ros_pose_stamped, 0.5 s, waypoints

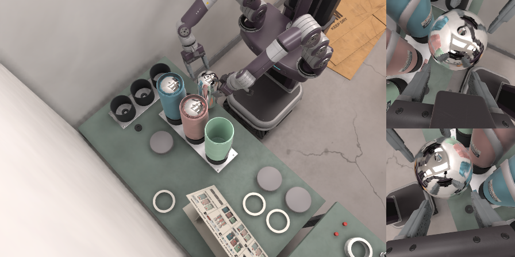R 470 -153 269, 10 49 -86, 98 -20 0, 73. L 468 -24 268, 11 -48 -87, -97 -22 0, 72. Base. Camera 996 411 1574, -22 -27 -94, -71 70 -4
right_pose: {position: {x: 0.4698, y: -0.1534, z: 0.2685}, orientation: {x: -0.747, y: -0.611, z: -0.201, w: 0.167}}
right_gripper: {position: 0.0727}
left_pose: {position: {x: 0.4682, y: -0.0241, z: 0.2676}, orientation: {x: 0.756, y: -0.603, z: 0.200, w: 0.160}}
left_gripper: {position: 0.0717}
base: {forward: 0.0000, left: 0.0000, turn_left: 0.000}

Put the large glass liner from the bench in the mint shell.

right_pose: {position: {x: 0.4703, y: -0.1414, z: 0.2687}, orientation: {x: -0.747, y: -0.611, z: -0.201, w: 0.167}}
left_pose: {position: {x: 0.4682, y: -0.0338, z: 0.2666}, orientation: {x: 0.756, y: -0.603, z: 0.200, w: 0.160}}
